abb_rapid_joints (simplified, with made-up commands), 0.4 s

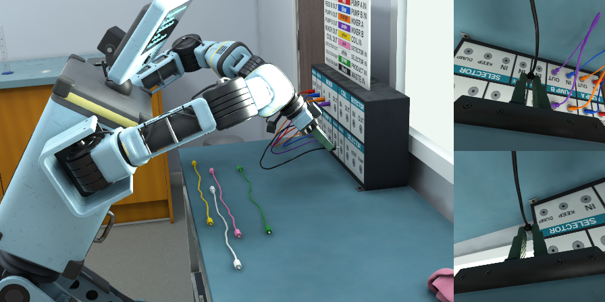R joints 145 14 -108 85 -106 74 -96, 664 -66 1000, 63 -12 -77, 18 98 -1, 13. L joints 147 30 -106 99 -108 72 -103, 642 140 1010, 64 5 -77, -6 100 1, 13. Torso joints 341. Base. Camera 213 -1647 1540, 11 94 -32, 99 -13 -6
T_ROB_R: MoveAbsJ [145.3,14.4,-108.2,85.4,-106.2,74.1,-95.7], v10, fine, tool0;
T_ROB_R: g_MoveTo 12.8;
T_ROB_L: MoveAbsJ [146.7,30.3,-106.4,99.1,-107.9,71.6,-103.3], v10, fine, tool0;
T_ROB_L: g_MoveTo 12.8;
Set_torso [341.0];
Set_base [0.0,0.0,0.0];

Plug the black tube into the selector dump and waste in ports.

T_ROB_R: MoveAbsJ [138.4,12.6,-109.7,80.7,-111.0,64.1,-102.4], v200, fine, tool0;
T_ROB_R: g_MoveTo 0.0;
T_ROB_L: MoveAbsJ [139.3,27.0,-109.5,90.6,-112.4,62.4,-107.7], v200, fine, tool0;
T_ROB_L: g_MoveTo 0.0;
